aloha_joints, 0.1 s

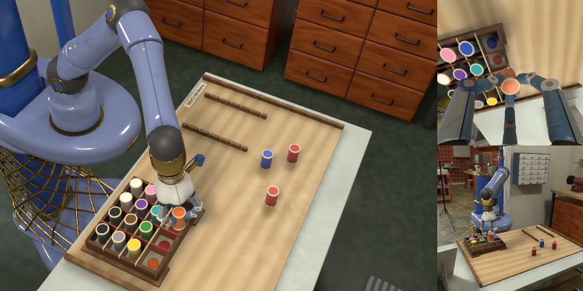R joints -8 35 -50 91 35 66 -7, 520 -207 143, 9 4 -99, 72 -69 4, 27, tips 0 -22 145, 19 11 145, -19 10 146. Torso joints 467. Base. Camera 849 -806 1172, -25 61 -75, 90 43 6
[-0.137, 0.619, -0.872, 1.585, 0.611, 1.149, -0.126, 0.19, 0.000, -0.022, 0.145, 0.019, 0.011, 0.145, -0.019, 0.010, 0.146, 0.467, 0.000, 0.000, 0.000]

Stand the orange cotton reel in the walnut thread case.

[0.012, 0.657, -0.847, 1.520, 0.618, 1.180, -0.227, 0.09, 0.000, -0.003, 0.136, -0.004, -0.003, 0.131, 0.005, -0.003, 0.132, 0.467, 0.000, 0.000, 0.000]
